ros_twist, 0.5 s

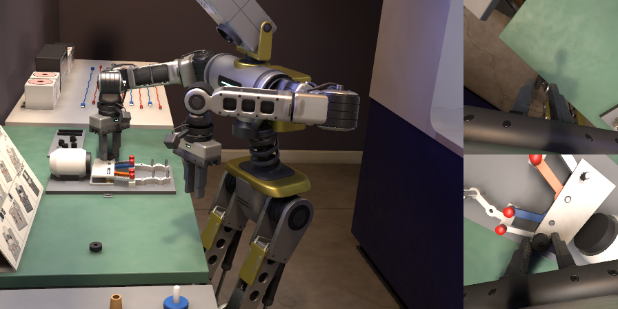R 404 -150 959, 0 0 -100, 94 34 0, 36. L 400 320 1032, 0 0 -100, 14 -99 0, 26. Base. Camera 1033 1367 1547, -54 -78 -33, -83 55 7

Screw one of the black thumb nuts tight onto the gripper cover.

right_twist: {linear: {x: 0.000, y: 0.000, z: 0.000}, angular: {x: 0.00, y: 0.00, z: 2.22}}
right_gripper: {position: 0.036}
left_twist: {linear: {x: 0.000, y: 0.000, z: 0.000}, angular: {x: 0.00, y: 0.00, z: 0.00}}
left_gripper: {position: 0.026}
cmd_vel: {linear: {x: 0.000, y: 0.000}, angular: {z: 0.000}}
